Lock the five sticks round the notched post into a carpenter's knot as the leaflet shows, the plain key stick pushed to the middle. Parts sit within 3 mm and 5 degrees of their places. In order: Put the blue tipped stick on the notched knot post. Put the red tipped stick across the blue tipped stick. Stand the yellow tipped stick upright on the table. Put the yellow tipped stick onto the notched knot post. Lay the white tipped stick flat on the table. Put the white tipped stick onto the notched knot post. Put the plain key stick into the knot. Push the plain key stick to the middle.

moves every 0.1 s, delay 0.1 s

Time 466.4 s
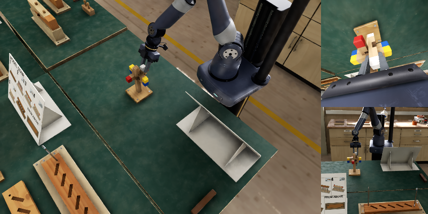C556 R476733469468590472565500424025e540610476

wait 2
R498500499
R497500498
R497500498
R498500499
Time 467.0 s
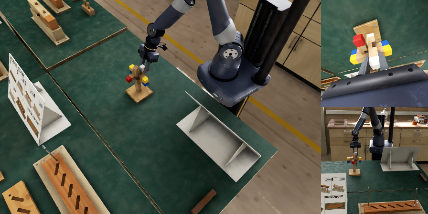C556 R475733469468590472565500424025e539610476

R498500499
hold
R499500499
hold
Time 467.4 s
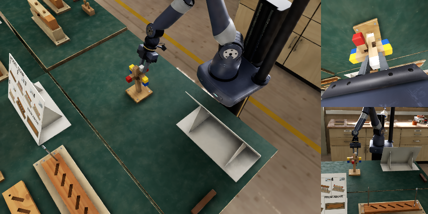C556 R474733468468590472565500424025e539610476

hold
hold
R499500501
R498500502
hold
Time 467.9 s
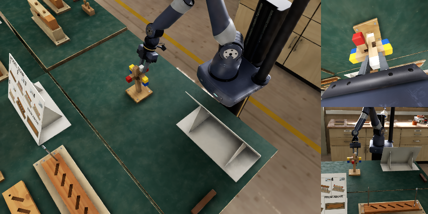C556 R473733469468590472565500424025e539610476

R499500501
hold
R499500501
hold
hold
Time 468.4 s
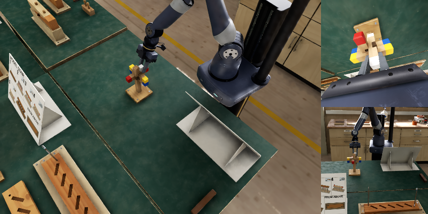C556 R473733469468590472565500424025e538610476

hold
R499500501
hold
hold
hold
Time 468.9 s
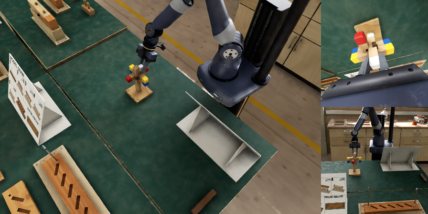C556 R473733469468590472565500424025e538611476

R499500501
hold
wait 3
R499500501
hold
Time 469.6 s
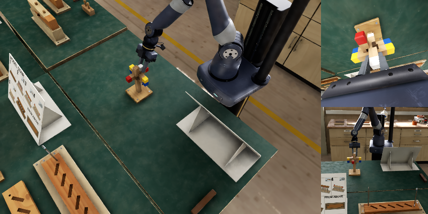C556 R472733470468590472565500424025e538611476

hold
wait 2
R499500501
hold
R499500501
